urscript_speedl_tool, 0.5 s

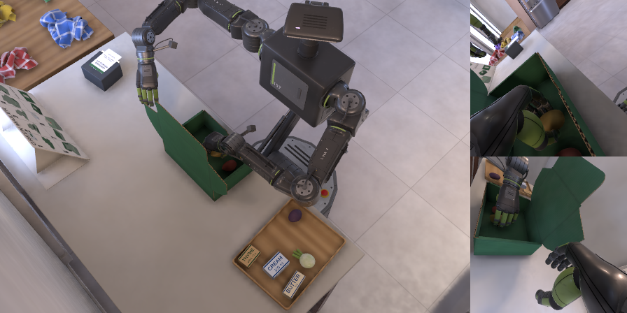R -280 1554 1155, 1 100 -8, 10 -8 -99, 51, tips 15 14 124, 21 80 125, 4 80 125, -13 81 122, -28 82 110. L -44 1695 1002, 0 100 0, 67 0 -74, 33, tips 15 -22 124, 21 -70 126, 4 -70 126, -12 -66 121, -27 -67 109. Base. Camera 2506, 1 87 50, 100 -1 0

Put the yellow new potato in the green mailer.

speedl(in_tool([0.000, 0.000, 0.000, 0.00, 0.00, 0.00]), a=5) # right
rq_move(118) # right
set_thumb([0.000, 0.000, 0.000]) # right
set_index([0.000, 0.000, 0.000]) # right
set_middle([0.000, 0.000, 0.000]) # right
set_ring([0.000, 0.000, 0.000]) # right
set_little([0.000, 0.000, 0.000]) # right
speedl(in_tool([0.000, 0.000, 0.014, 0.00, 0.00, 0.00]), a=5) # left
rq_move(206) # left
set_thumb([0.000, 0.000, 0.000]) # left
set_index([0.000, 0.000, 0.000]) # left
set_middle([0.000, 0.000, 0.000]) # left
set_ring([0.000, 0.000, 0.000]) # left
set_little([0.000, 0.000, 0.000]) # left
set_base([0.000, 0.000, 0.000])
